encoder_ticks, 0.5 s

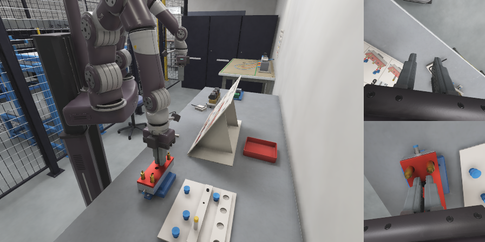R joints 46 13 36 119 0 12 78, 246 -383 935, 0 0 -100, 83 -56 0, 9. L joints -10 6 18 110 0 46 7, 386 133 1086, 0 0 -100, 5 100 0, 30. Torso joints 760. Base. Camera 247 -892 1353, 13 88 -47, 99 -14 0
2575,2191,2459,3405,2049,2185,2935,9,1940,2113,2252,3302,2048,2574,2124,30,760,0,0,2048

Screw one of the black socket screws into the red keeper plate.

2574,2191,2462,3398,2044,2191,3630,7,1940,2113,2252,3302,2048,2574,2124,30,760,0,0,2048
